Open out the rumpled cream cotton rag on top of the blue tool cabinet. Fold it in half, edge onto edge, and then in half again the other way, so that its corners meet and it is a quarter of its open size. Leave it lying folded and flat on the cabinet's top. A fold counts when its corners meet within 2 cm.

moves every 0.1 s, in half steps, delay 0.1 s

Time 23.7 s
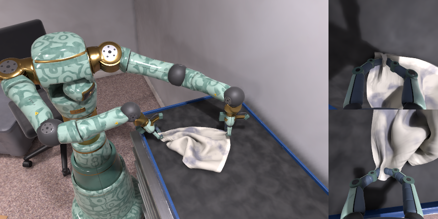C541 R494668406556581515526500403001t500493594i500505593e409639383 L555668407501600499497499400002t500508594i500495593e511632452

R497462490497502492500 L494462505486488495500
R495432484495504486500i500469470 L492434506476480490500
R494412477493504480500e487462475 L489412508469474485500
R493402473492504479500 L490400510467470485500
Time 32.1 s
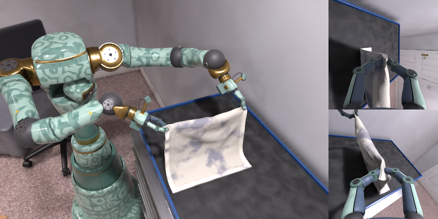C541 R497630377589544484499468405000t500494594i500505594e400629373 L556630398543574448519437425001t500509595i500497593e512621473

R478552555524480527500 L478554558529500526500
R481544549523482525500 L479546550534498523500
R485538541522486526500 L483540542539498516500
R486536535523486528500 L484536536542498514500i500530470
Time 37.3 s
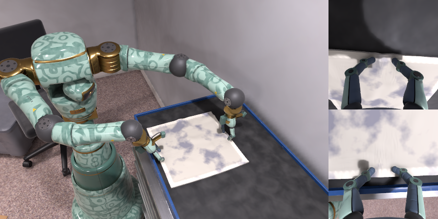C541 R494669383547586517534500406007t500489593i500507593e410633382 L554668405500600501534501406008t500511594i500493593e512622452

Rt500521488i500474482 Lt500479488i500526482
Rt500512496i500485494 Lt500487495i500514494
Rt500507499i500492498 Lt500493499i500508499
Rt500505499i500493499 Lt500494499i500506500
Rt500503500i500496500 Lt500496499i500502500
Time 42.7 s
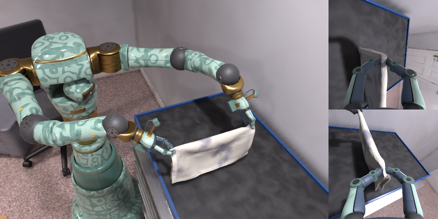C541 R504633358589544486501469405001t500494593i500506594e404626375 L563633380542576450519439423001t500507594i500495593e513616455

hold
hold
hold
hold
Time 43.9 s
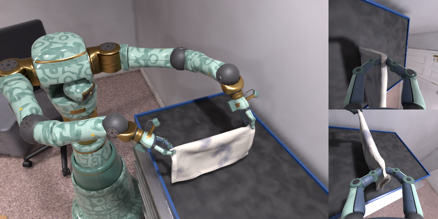C541 R504633358589544486501469405001t500494593i500506594e404626375 L563633380542576450519439423001t500507594i500495593e513616455

hold
hold
hold
hold
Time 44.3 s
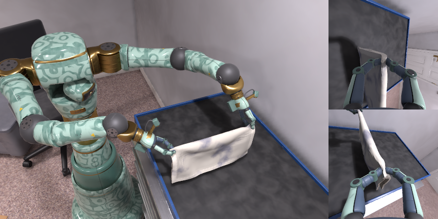C541 R504633358589544486501469405001t500494593i500506594e404626375 L563633380542576450519439423001t500507594i500495593e513616455

hold
hold
hold
hold
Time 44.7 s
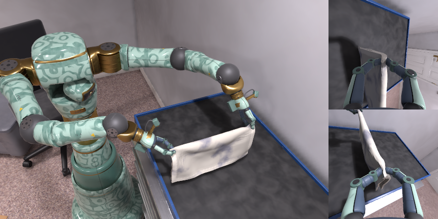C541 R504633358589544486501469405001t500494593i500506594e404626375 L563633380542576450519439423001t500507594i500495593e513616455

hold
hold
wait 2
R488512524504498505500 L490514524502500503500
R480526547508494511500 L481528549507500507500
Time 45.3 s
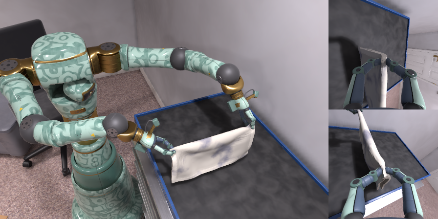C541 R502635362588547488503471404001t500494593i500506594e403627375 L562635383541577452520440422001t500507594i500495593e513616457

R473530569513490518500 L473532569512502513500
R468534582515488524500e489506495 L470534581516502518500
R466538586514486527500 L468538585517502520500
R467542584515488524500 L468544582517502520500
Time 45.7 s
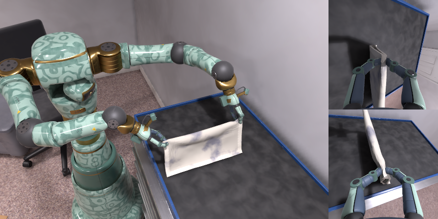C541 R496644379578562501516482403001t500494594i500506594e400629373 L556644401529587461527453416001t500507594i500495593e512616471

R470552578509492513500 L470552578516500515500
R471560573 L471556573515500511500
R472562570501500502500t500525480 L472560570514500509500
R473562569 L474562566513500511500
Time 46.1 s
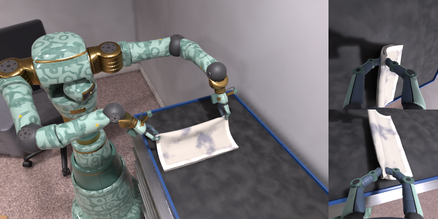C541 R491655393576565505519486403001t500494594i500506594e398638375 L551655415522593470530464412001t500507594i500495593e509615483

R477554556500500500500e494536512 L478554555511500509500
R483540542t500524481i500467468e496524508 L483538542509500506500i500532469e493504517
R489520525t500519488i500473479 L489518525t500481488i500526480
R493504515t500503498i500491495 L492502513t500497498i500508496
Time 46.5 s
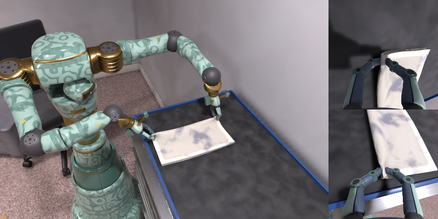C541 R488664402576565505519486403001t500494594i500506594e397644377 L547665424517595475532471410001t500507594i500495594e507615488

R494496509t500490502i500509502 L494496509t500509502i500490503
R494494509t500489503i500512503 L494496509t500511502i500487503
R494496509t500485502i500517502 L494496509t500514502i500482503
R494496509t500492501i500510501 L494494509t500508501i500489501
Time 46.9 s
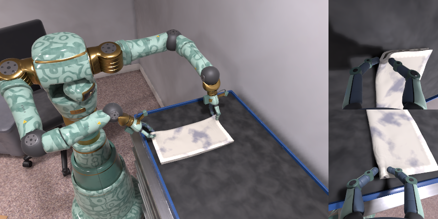C541 R487664404576565505519486403027t500480597i500518597e397645377 L547664426517595476532471410027t500520596i500482597e506614490

R494496509t500493500i500508500 L494494509t500506500i500492500
R490492510t500497500 L494492509t500502500i500497500
R477476509 L494476509t500501500i500499500
R462458505i500501500 L496458508500498500500
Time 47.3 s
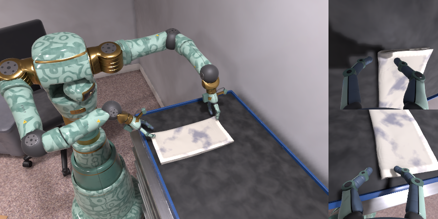C541 R484660406576565505519486403036t500476597i500523597e396644376 L546661428517595476532471410035t500523596i500477597e505613492

R449452498498498504500 L496452501501488502500
R442456488499496508500 L496458495501476504500
R441470481499492516500 L499474486501462509500
R442482475498490521500e463462473 L503490480503450510500
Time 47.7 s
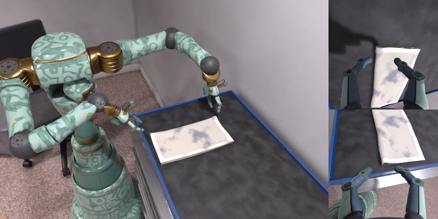C541 R472653403569572507524486404036t500476597i500523597e389639371 L546654426517597481552474419035t500523596i500478597e506613490

R443488470498490521500e462462475 L502498479504444512500
R444490467498490521500 L501498477501442512500
R442490468496490522500 L501496477501442512500
R443490470496488522500 L502496476502442513500
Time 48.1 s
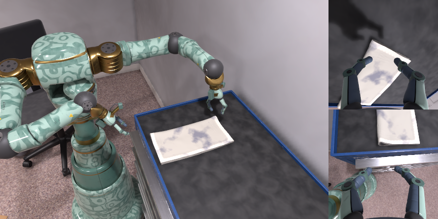C541 R461651396558581510532489406036t500476597i500523597e380632366 L547654421515598488581481444035t500523596i500478597e509615482

R445490468496488522500 L502498476502442513500
R444492467496490522500 L501498477503442510500
R442492468499490523500 L502498479503442510500
R443490470499490523500 L502498479501442512500
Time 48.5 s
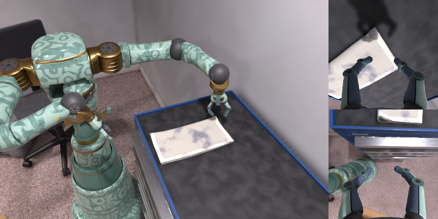C541 R449650389542590513542493409036t500476597i500523597e372627364 L548654416510599496598490484035t500523596i500478597e512617472

R445490468496490522500 L502498476501442512500
R446492470495490521500 L502498479504444512500e506500454
R451492474499492518500 L501498482503452510500
R460494479499494516500 L501496487500462507500
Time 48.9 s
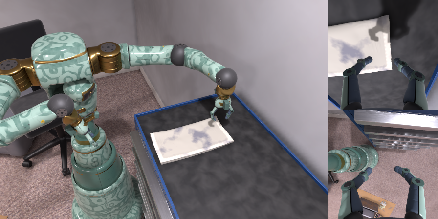C541 R437648382526596513549499413036t500476597i500523597e366623363 L549654411501600500597499525035t500523596i500478597e513618464

R477496489499496508500 L498498494501480504500
L497498500501494502500
hold
hold
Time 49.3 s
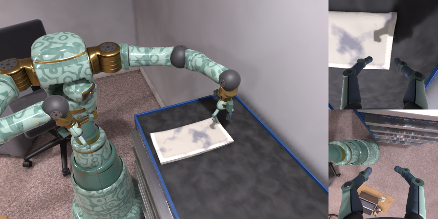C541 R435648380522597513550500413036t500476597i500523597e365622363 L549654410499600501594501534035t500523596i500478597e513618462

hold
hold
L498498501
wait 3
L492516499499500498500
L489534498
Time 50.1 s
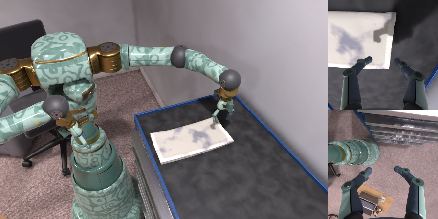C541 R435648380522597513550500413036t500476597i500523597e365622363 L549655410500600500594500534035t500523596i500478597e513618462

L488542497
L488542497499502498500
L492532499
L496520501
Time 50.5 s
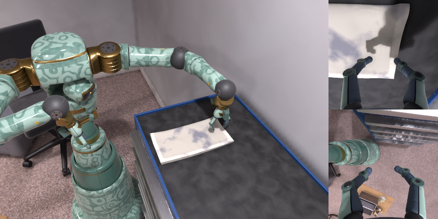C541 R435648380522597513550500413036t500476597i500523597e365622363 L547664409500600500594500533035t500523596i500478597e513620463

L496514501
L496512501
L496508501
hold
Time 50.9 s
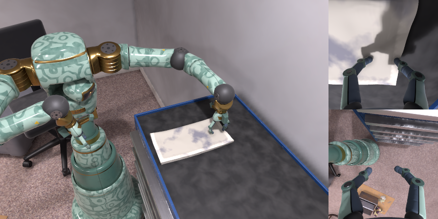C541 R435648380522597513550500413036t500476597i500523597e365622363 L547667409500600500594500533034t500523596i500478597e513621463

hold
Lt500498500i500501500
Lt500486496i500520494
Lt500473489i500536481
Lt500468481i500541468
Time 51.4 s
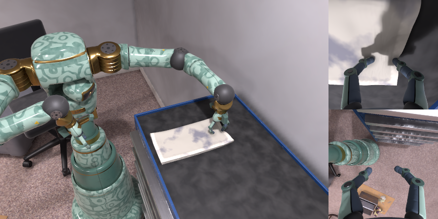C541 R435648380522597513550500413036t500476597i500523597e365622363 L547667409500600500594500533008t500511593i500493593e513621463

Lt500480490i500526483
Lt500484492i500522486
Lt500492498i500511496
Lt500501501i500502501
L498500501t500494498i500510496
Lt500484492i500522486
L497500502t500474482i500531471
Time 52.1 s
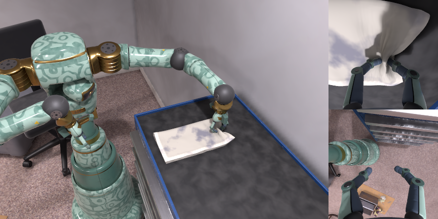C541 R435648380522597513550500413036t500476597i500523597e365622363 L547667409500600500594500533005t500510594i500494594e513621463

Lt500474480i500532468
Lt500474481
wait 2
L496498501500500497500
L489478498503500488500
L481454494508500477500
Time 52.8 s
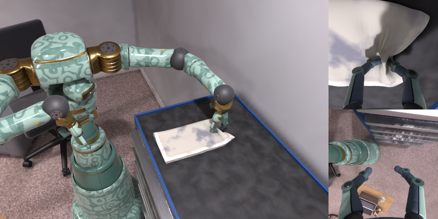C541 R435648380522597513550500413036t500476597i500523597e365622363 L547667409502600500594498533004t500509594i500494593e513620463

L473444493510500470500
L466444490511500467500i500532469
L459450488511500467500
L455458486511500467500t500474480
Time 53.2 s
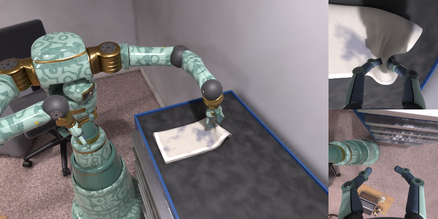C541 R435648380522597513550500413036t500476597i500523597e365622363 L540654406527596509590471532003t500510595i500496593e513618464

L451466484511500467500
L447474484511500467500
L443484482511500467500
L440492479511500467500t500473479e499500454
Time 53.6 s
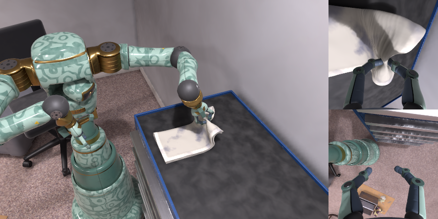C541 R435648380522597513550500413036t500476597i500523597e365622363 L531649403547587516582450529003t500510595i500496592e513619458

L438502479512500469500e496482444
L438512479510500470500i500531471e494464440
Re500496500 L436528480509500471500e485460429
Re500500500 L434540481508500474500e478468419
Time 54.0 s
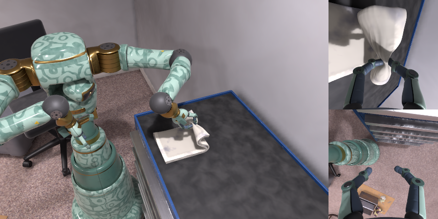C541 R435648380522597513550500413036t500476597i500523597e365622363 L519651398566572522568430524003t500511595i500497592e511613445

Re500504500 L444542484507500485500e477480428
L456536487i500530472e480494445
L475522496500498500500e488502469
hold
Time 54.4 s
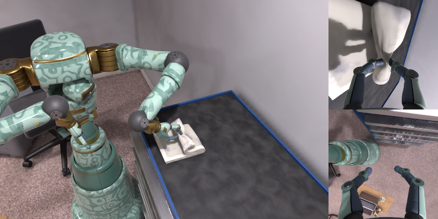C541 R435648380522597513550500413036t500476597i500523597e365622363 L508659394572564525561423521003t500511595i500497592e508610434

L497500502
hold
hold
hold
L490506497
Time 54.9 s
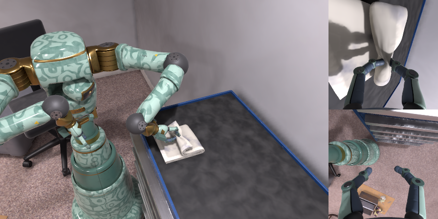C541 R435648380522597513550500413036t500476597i500523597e365622363 L508659394572565525561424522003t500511595i500497592e508610434

L485512493498500501500
L489508495495500514500t500478486i500523483
L496498501491500529500t500493497i500504499
L501492504489500535500t500506501i500487505
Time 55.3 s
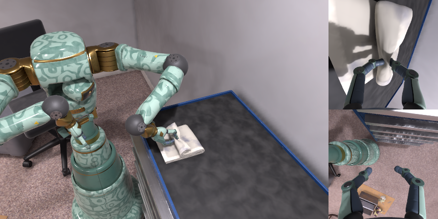C541 R435648380522597513550500413036t500476597i500523597e365622363 L506661393562575522571434525005t500512596i500497593e508611436

L504492505487500537500t500507501i500484505
L505494504486500535500t500511501i500479504
L508494504486500535500t500506500i500488501
L508496504489500535500t500507500i500491500
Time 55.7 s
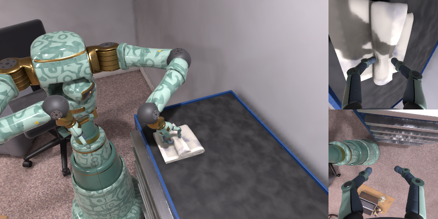C541 R435648380522597513550500413036t500476597i500523597e365622363 L507660394539591513586459531033t500521596i500478597e511611446

L506498505489500535500
L506502505487500537500t500506500i500495500
L506504505487500537500t500506500i500495500
L505504504487500534500t500505500i500495500
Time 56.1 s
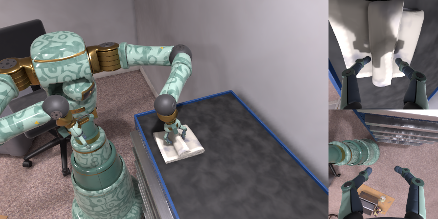C541 R435648380522597513550500413036t500476597i500523597e365622363 L509661394516599505593483533043t500527596i500473597e513613454

L498504501489500533500
L476502495492500520500t500502500
L455500489
L443500482
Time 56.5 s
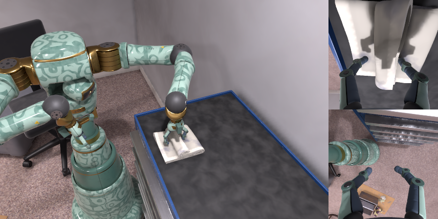C541 R435648380522597513550500413036t500476597i500523597e365622363 L503662392501600500594500533050t500531596i500470597e513614455

L440498482
Re502502499 L441496484e496490464
L446490490
L469468515
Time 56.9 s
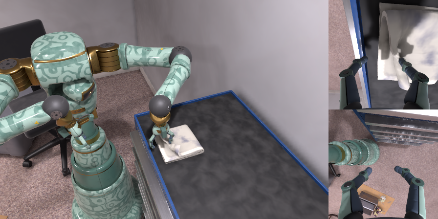C541 R435648380522597513550500413036t500476597i500523597e365622363 L492662389501600500594499534050t500531596i500470597e512612449

L497450544
L515462568
L522488578
L519514560
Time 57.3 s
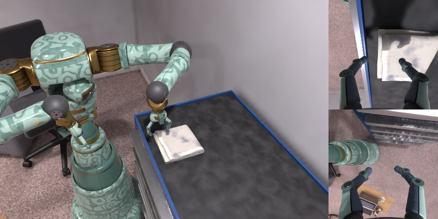C541 R435648381522597513550500413036t500476597i500523597e365622363 L495655403501600499594500534050t500531596i500470597e513612462

L511534536
L503542518
L499542506
L497526502
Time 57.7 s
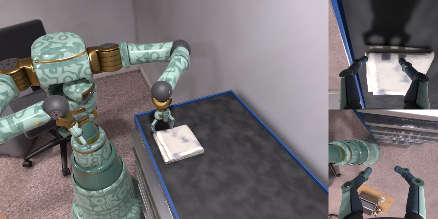C541 R435648380522597513550500413036t500476597i500523597e365622363 L496663406501600500594499534050t500531596i500470597e512615467

L497504502
L498476501
L496450501
L482432499502500496500
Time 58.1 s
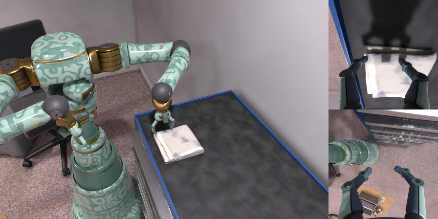C541 R435648380522597513550500413036t500476597i500523597e365622363 L496659406501600500594499534050t500531596i500470597e512615468

L464424494503500488500
L443430490508500480500e499462437
L429440487510500473500e493452416
L423446486510500470500
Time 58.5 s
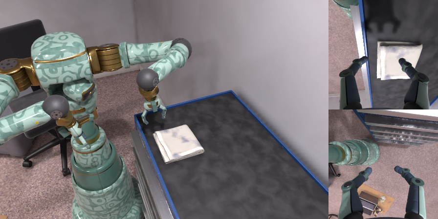C541 R435648380522597513550500413036t500476597i500523597e365622363 L483643404518598506593481533050t500531596i500470597e512607455

L425450488509500471500e473442406
L437460491508500477500e466438423
L455470496505500484500e470448448
L477484499e480468475
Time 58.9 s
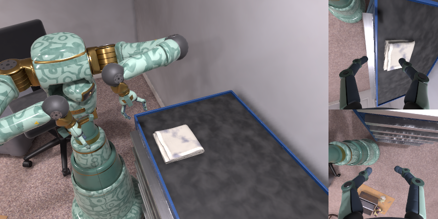C541 R435648380522597513550500413036t500476597i500523597e365622363 L472636402532594511589466531050t500531596i500470597e506595439

L493494500502500499500e493492490
L498498501
hold
hold
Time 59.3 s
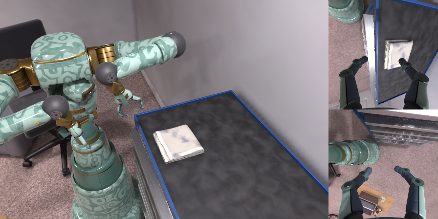C541 R435648380522597513550500413036t500476597i500523597e365622363 L472635402533594511589466531050t500531596i500470597e505594438

hold
L509508496501520504500t500488500i500511500e503498510
L522518489504540509500e510506520
L529522486505552511500t500496500i500505500e515520524
L534526485507558513500t500485495i500523492e516528525
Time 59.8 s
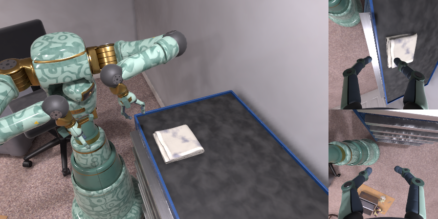C541 R435648380522597513550500413036t500476597i500523597e365622363 L477640399528596505596472502032t500522596i500479597e507595442

L534526483507562513500t500494499i500509498
L534526483507562513500t500482494i500524490
L533526484506562515500t500505502i500492503
L533524484506562515500
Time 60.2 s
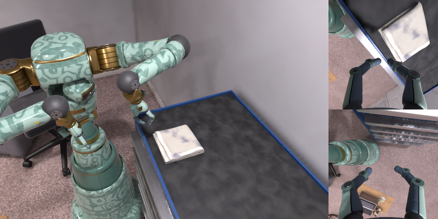C541 R435648380522597513550500413036t500476597i500523597e365622363 L485646395518598499588483457008t500512594i500493594e510602448

L534524483507562513500
L534526483507560513500
L538528480507560513500
L539530479507562513500
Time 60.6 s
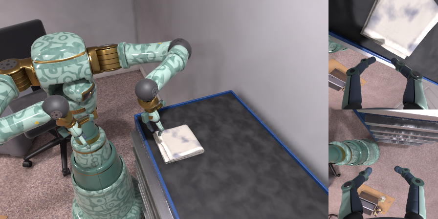C541 R435648380522597513550500413036t500476597i500523597e365622363 L492651391509600498566493425025t500519596i500482597e512607451

L539534479507562513500
L536536481507556513500
L522538489503534508500
L508538497
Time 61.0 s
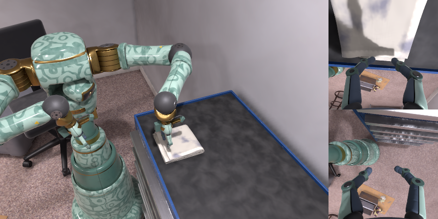C541 R435648380522597513550500413036t500476597i500523597e365622363 L500660387500600500534500406026t500519596i500482597e512610449

L498530501
L497520502t500499500i500501500
L495510504t500490497i500516495
L495502506t500477490i500532482
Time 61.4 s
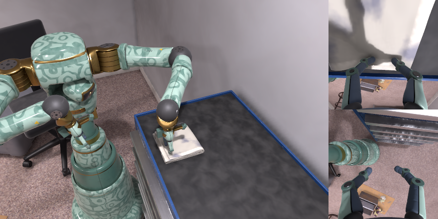C541 R435648380522597513550500413036t500476597i500523597e365622363 L500665387500600500533500406021t500517596i500485596e512612449

L496500508t500469479i500539465
L495500506t500475482i500531471
L495500506t500476483i500528474
L495498506
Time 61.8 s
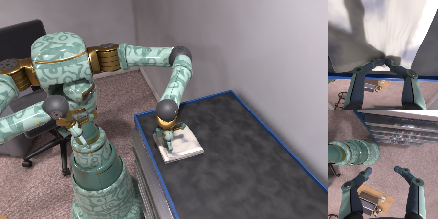C541 R435648380522597513550500413036t500476597i500523597e365622363 L499665388500600500533500406000t500507593i500498592e512612450

L496498505i500528473
Lt500476481i500529471
L497500502
L497498502
L497490502
